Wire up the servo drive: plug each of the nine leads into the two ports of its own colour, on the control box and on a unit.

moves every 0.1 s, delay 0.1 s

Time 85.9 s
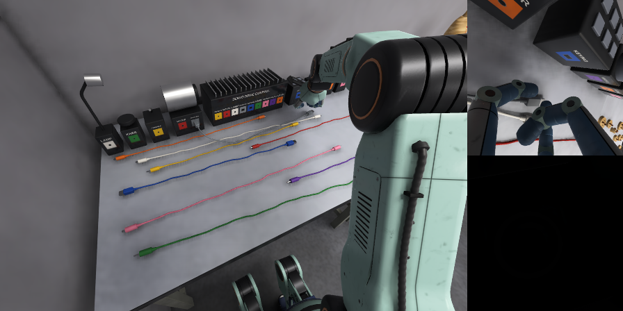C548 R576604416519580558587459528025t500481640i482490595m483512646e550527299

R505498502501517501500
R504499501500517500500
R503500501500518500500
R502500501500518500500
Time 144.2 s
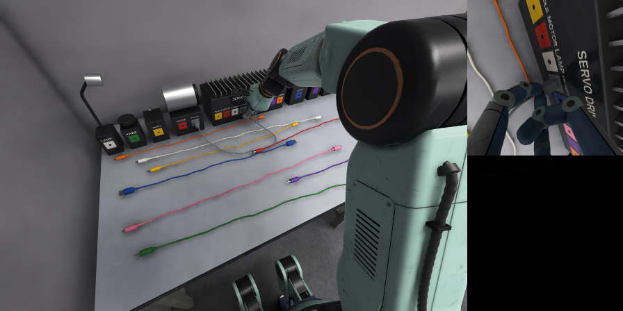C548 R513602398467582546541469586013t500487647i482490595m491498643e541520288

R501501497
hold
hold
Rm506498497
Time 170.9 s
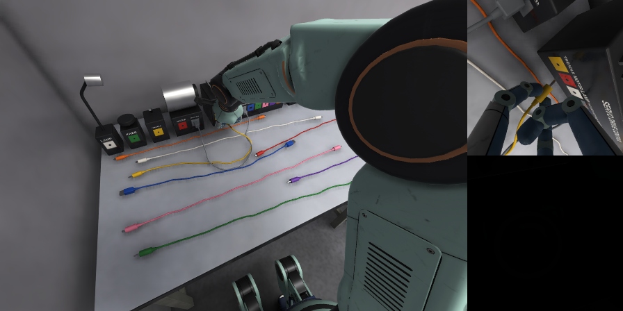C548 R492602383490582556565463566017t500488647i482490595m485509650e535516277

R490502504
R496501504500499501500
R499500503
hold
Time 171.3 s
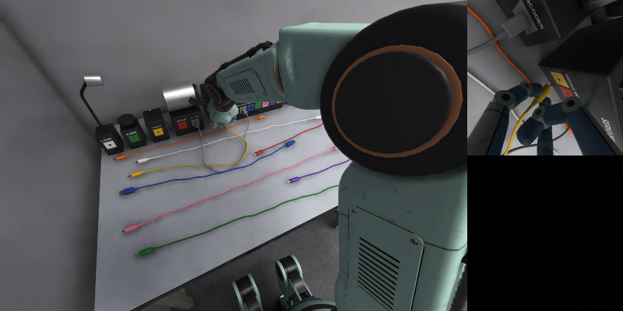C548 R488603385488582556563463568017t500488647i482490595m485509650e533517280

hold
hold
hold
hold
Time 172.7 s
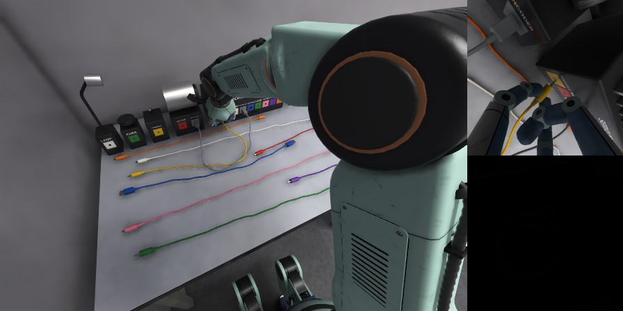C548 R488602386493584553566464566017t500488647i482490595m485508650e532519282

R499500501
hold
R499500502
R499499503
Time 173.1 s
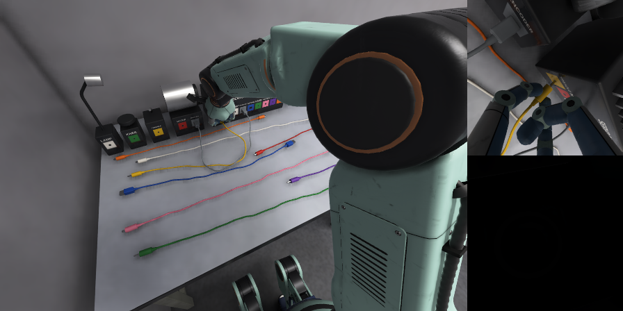C548 R487602387493584553566464566017t500488647i482490595m485508650e532519282

R499499503
R499499503
hold
hold
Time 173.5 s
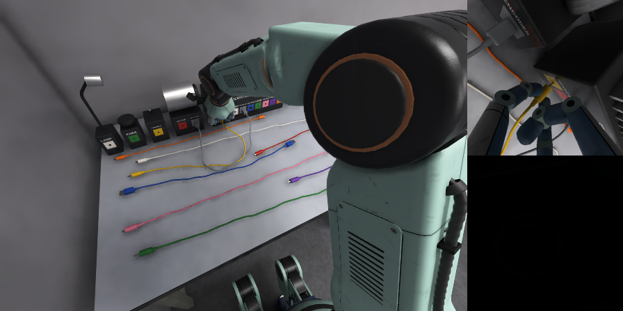C548 R487602388493585553566464566018t500488647i482490595m485508650e531519283

hold
R499501500
hold
R499501501
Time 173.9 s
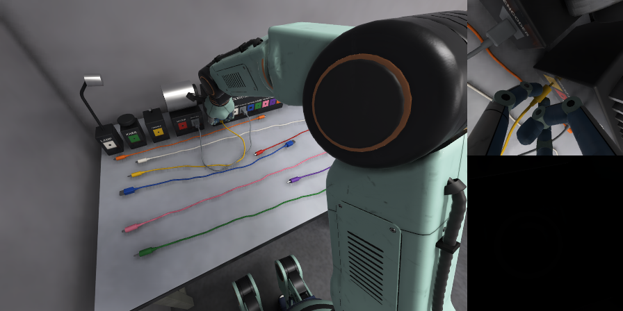C548 R487602388493585553566464566018t500488647i482490595m484507650e531520283

R499501502
hold
R500501502
R500500502
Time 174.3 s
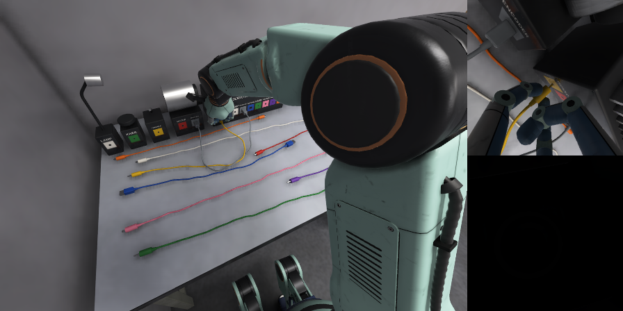C548 R487603388493585553566464566018t500488647i482490595m484507650e531520284

hold
hold
Rt500499500m496503500
Rt500499500m494503500
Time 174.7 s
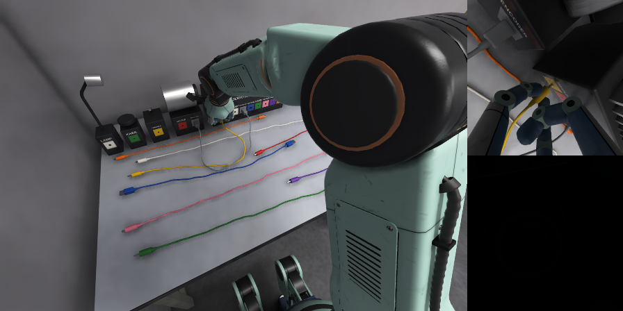C548 R487602388493585553566464566018t500488647i482490595m484507650e531520284

Rt500501500
Rt500501500
Rm499501499
Rm499502499
Rm498503499
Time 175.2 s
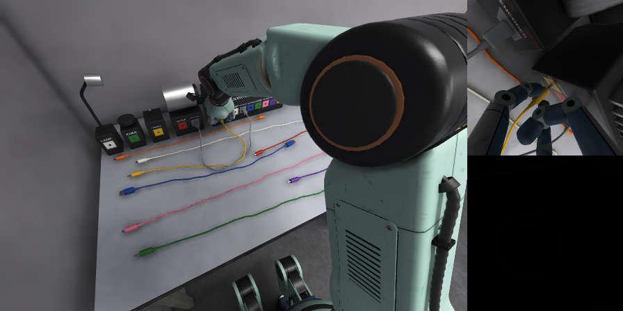C548 R487602389493584553566464566022t500488647i482490595m479510650e531520284

Rm498503499
Rm499502499
Rm500500498
Rm501499498
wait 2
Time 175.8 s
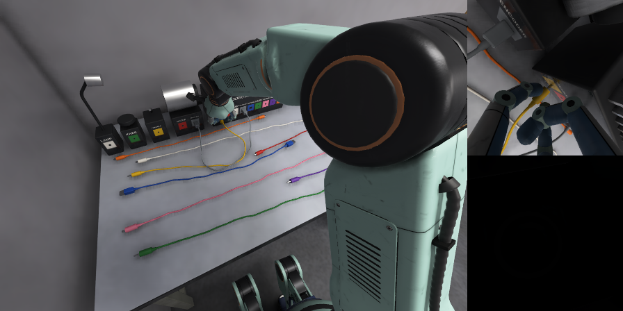C548 R487602389493584553566464566023t500488647i482490595m478512647e531520284

R500501499501499501500
R500501498501497501500
R502501497501495502500
R503502496502493503500
R504504494502490504500
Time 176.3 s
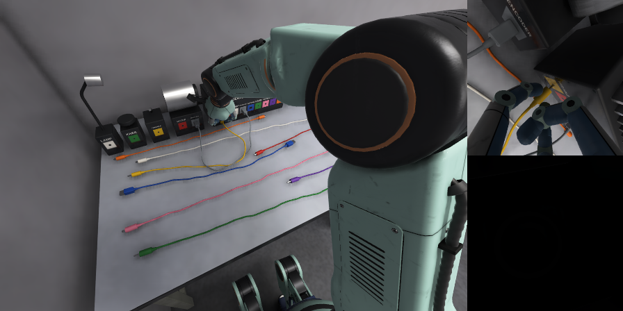C548 R487603388489584554564464568022t500488647i482490595m479512647e532519283

R504504494502488504500
R505504495501487503500
R506504496498488503500
R506503498498490502500
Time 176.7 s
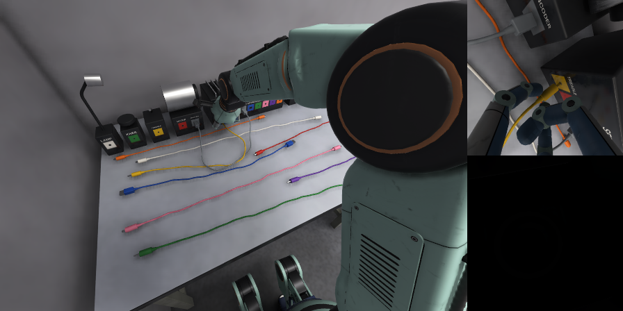C548 R488604385476581553553465577022t500488647i482490595m478512647e535517280

R505502499499492501500
R503501500500494500500
R502500500500496500500
R501500500
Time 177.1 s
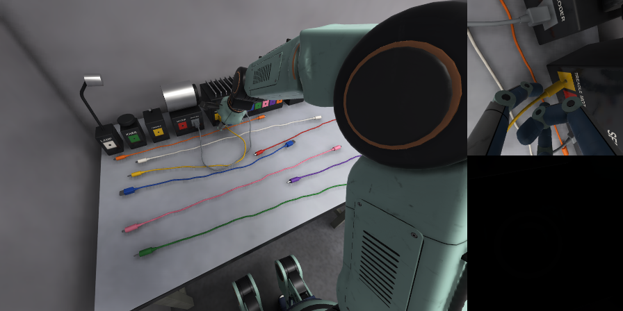C548 R490605385468582548544468584022t500488647i482490595m478512647e537517280

hold
hold
R500501501
R501502502
R502502503
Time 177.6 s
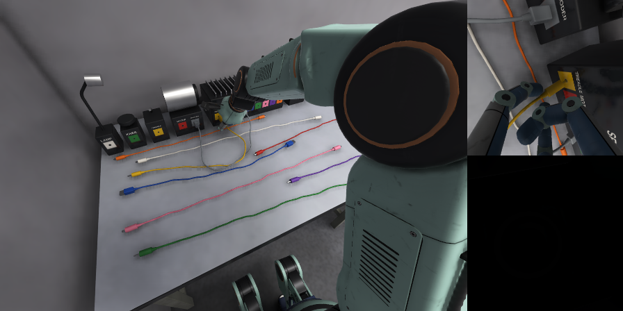C548 R490606385467582548543468584023t500488647i482490595m478512647e537517281

R502501502
R501501501
hold
hold
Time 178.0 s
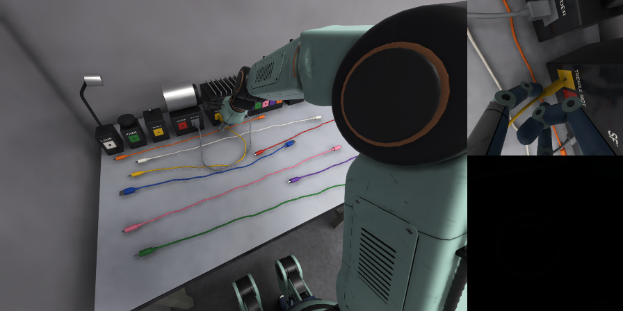C548 R491606386467582548543468585023t500488647i482490595m478512647e537517281

hold
Rm505498501
Rm508496498
Rm509495497
Rm509495496
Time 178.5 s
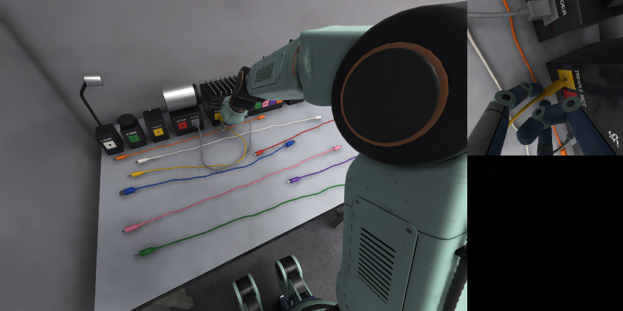C548 R491606386467582548543468584019t500488647i482490595m484510646e537517281

Rm508495497
Rm507496497
Rm507496497
Rm507496497
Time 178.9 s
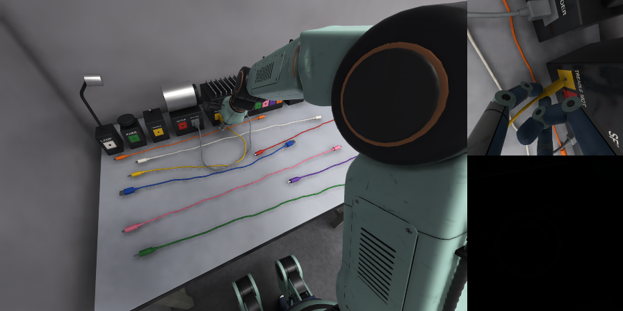C548 R491606386467582548543468584012t500488647i482490595m493504642e537517281

Rm507496497
Rm507496498
Rm507497498
Rm507497497
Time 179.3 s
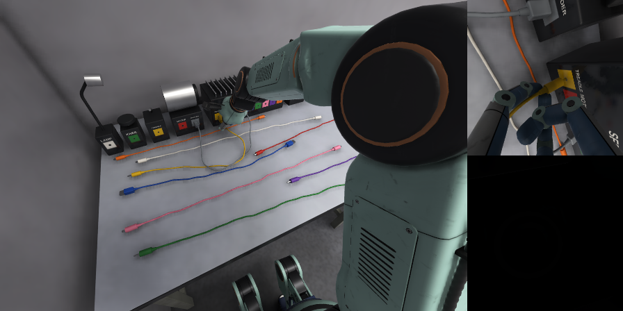C548 R491606386467582548543468584007t500487647i482490595m499500641e537517281

Rm509496494
Rm509496493
hold
Rm506498495
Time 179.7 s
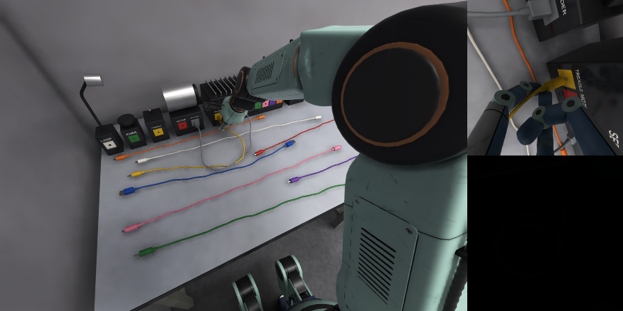C548 R491606386467582548543468584010t500487648i482490595m504498638e537517281

Rm503499496
Rm500500498
Rm497501501
Rm494502503
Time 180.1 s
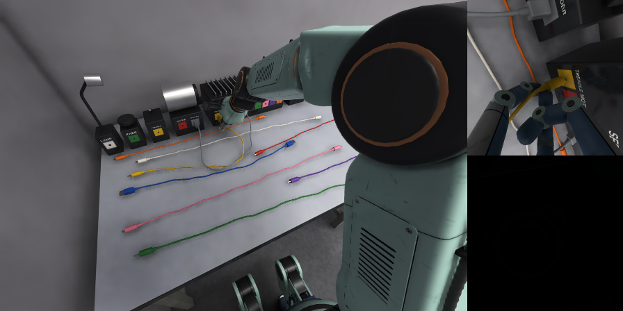C548 R491606386467582548543468584009t500488647i482490595m504498636e537517281

Rm493502505
Rm493501505
Rm498500503
Rm502499499
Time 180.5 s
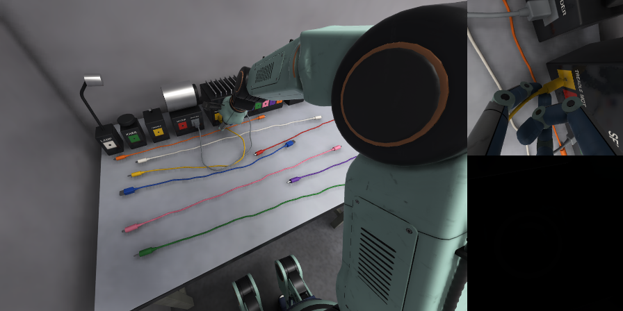C548 R491606386467582548543468584008t500487648i482490595m498500641e537517281

Rm504499498
Rm492505504
Rm491506505
Rm491507506
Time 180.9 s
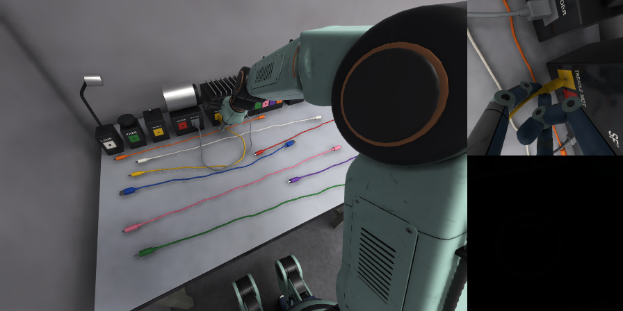C548 R491606386467582548543468584009t500487647i482490595m496502642e537517281

Rm492505503
Rm493504502
Rm494503501
Rm496502500
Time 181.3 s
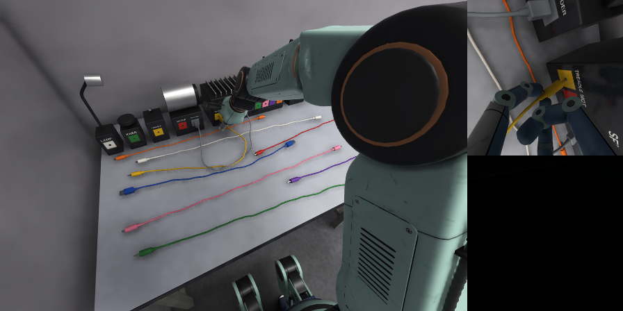C548 R491606386467582548543468584017t500488647i482490595m486509647e537517281

hold
hold
hold
R501499500
R501498500
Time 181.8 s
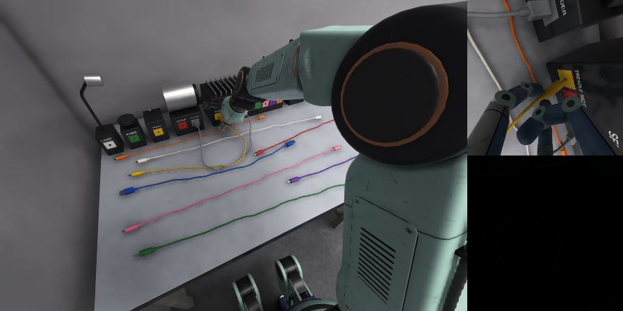C548 R491606386467582548543468584019t500488647i482490595m483510646e537517281

R501497500
R502498500
hold
hold
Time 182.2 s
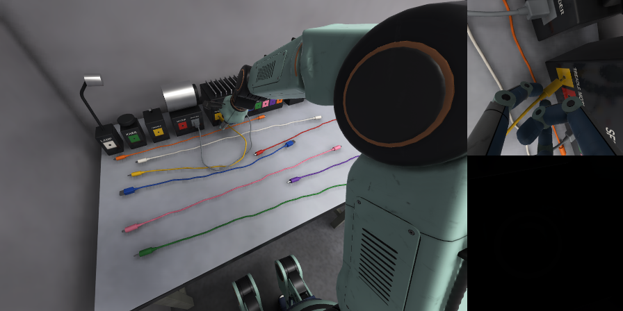C548 R492605386467582548543468584019t500488647i482490595m483510646e537517281

hold
hold
R500499500
R501499499
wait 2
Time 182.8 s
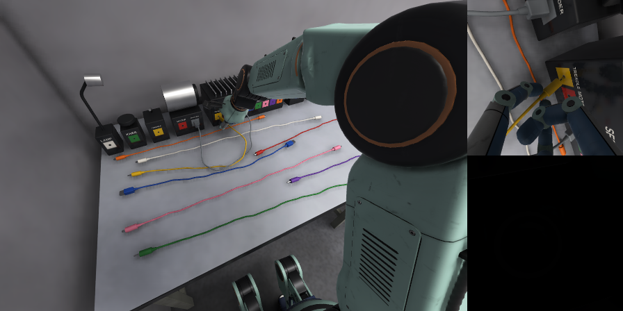C548 R492605385467582548543468584019t500488647i482490595m483510646e537517281

hold
Rm504497501
hold
Rm505497501
Rm505497500
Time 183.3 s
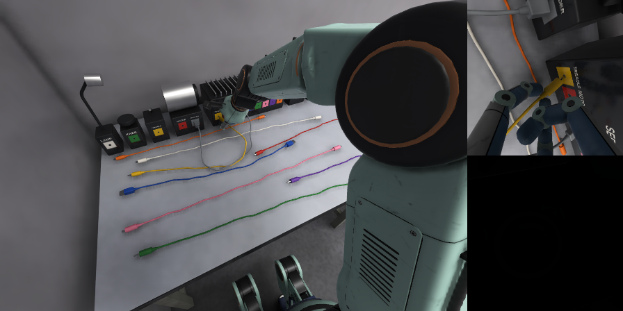C548 R492605385467582548543468584017t500488647i482490595m486508648e537517281

Rm506497499
Rm505497499
hold
hold
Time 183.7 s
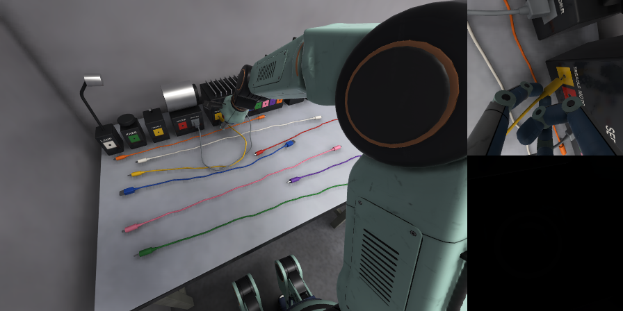C548 R492605385467582548543468584013t500488647i482490595m492505647e537517281

Rm503498499
Rm504498498
Rm505498497
Rm505498497
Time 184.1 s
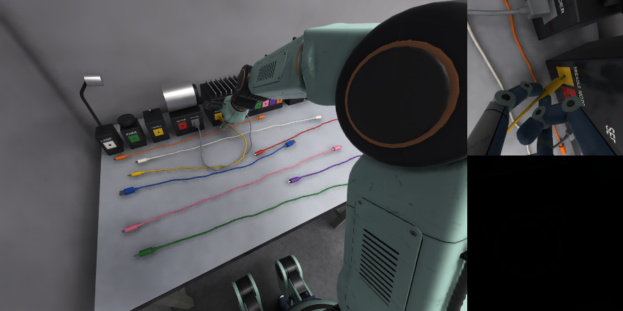C548 R492605385467582548543468584012t500487647i482490595m493504647e537517281

hold
Rm501500500
Rm498502502
Rm500501500
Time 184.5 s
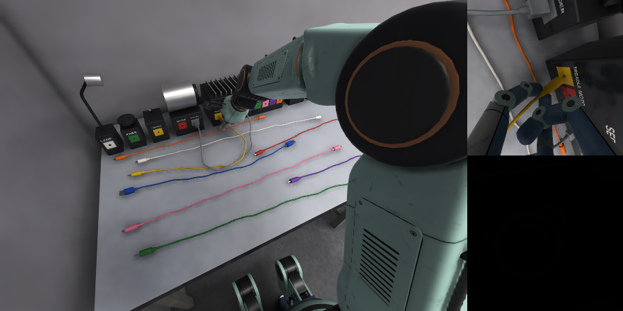C548 R492605385467582548543468584010t500487647i482490595m496502645e537517281

Rm500500498
Rm501499498
Rm501499499
hold
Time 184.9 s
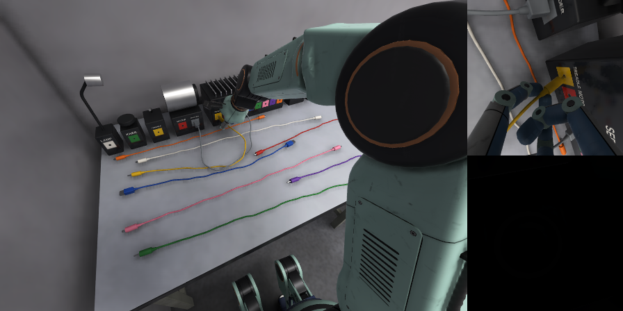C548 R492605385467582548543468584010t500488647i482490595m496503644e537517281

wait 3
Rm501499500
Rm502499499
hold
Rm502499499
hold
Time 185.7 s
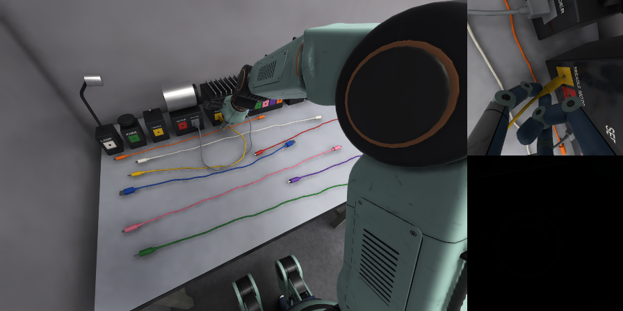C548 R492605385467582548543468584009t500488647i482490595m496502644e537517281

R500500500500501500500m501499499
R499499500500504500500
R498499499499507499500m500500499
R497500498499510499500m499500500
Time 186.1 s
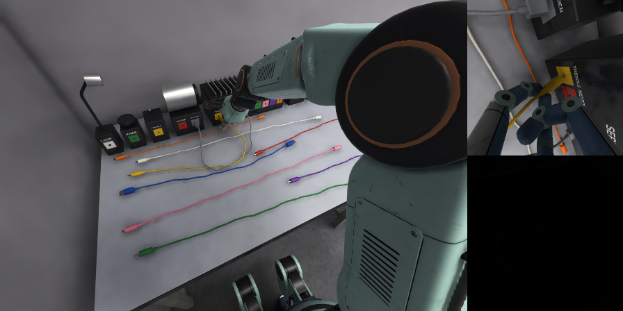C548 R492605385468582548545468583009t500488647i482490595m497502644e537517280

R496501498500511500500
R497500499500509500500m500500501
R498499500500507500500
R498499501500504500500m501501501
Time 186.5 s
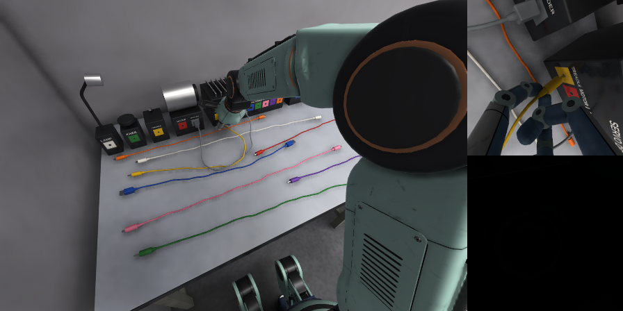C548 R491605385476582552556468576009t500488647i482490595m496502644e536517280

R499499502
R500500503m502501500
R500500503m502500498
Rm501499498
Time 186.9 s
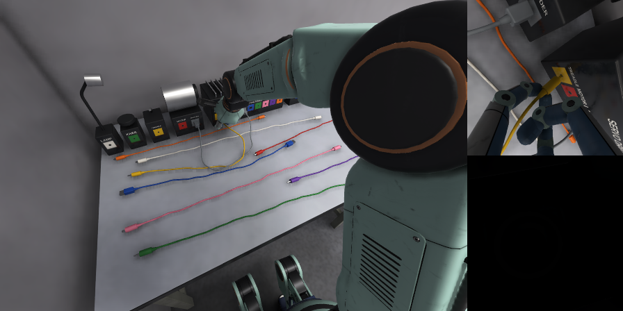C548 R491605386478582553559468574010t500487647i482490595m496503645e535517280

R500500501m500499499
Rm499499500
Rm498498501
Rm493503502
Rm495503500
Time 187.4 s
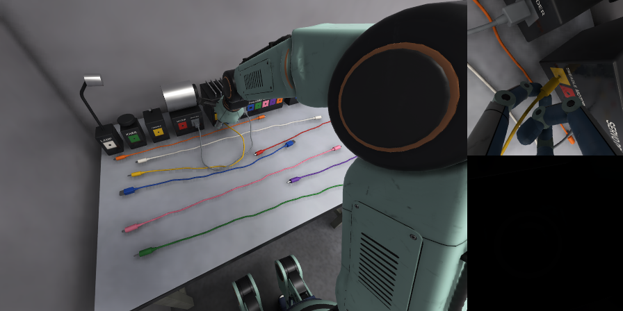C548 R491605386478582553559468574009t500487647i482490595m496502644e535517280

Rm496503500
Rm496503500
Rm494504501
Rm494504501
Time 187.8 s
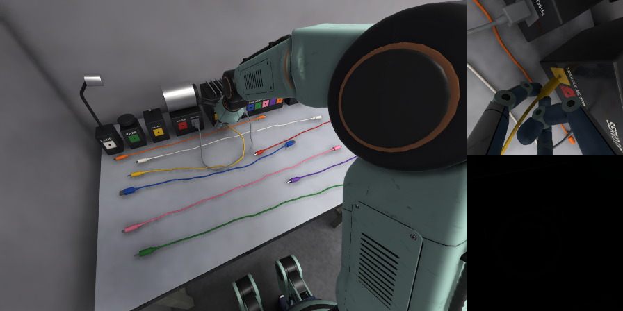C548 R491605386478582553559468574013t500487647i482490595m491505644e535517280

Rm494504501
Rm493504501
Rm493504501
hold
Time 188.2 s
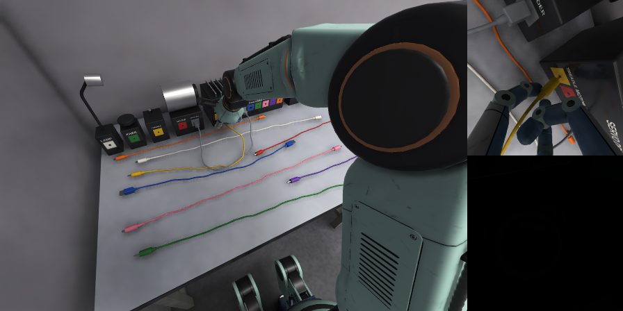C548 R491605386478582553559468574019t500487647i482490595m483510646e535517280

hold
hold
R499500500501501500500
R498500499
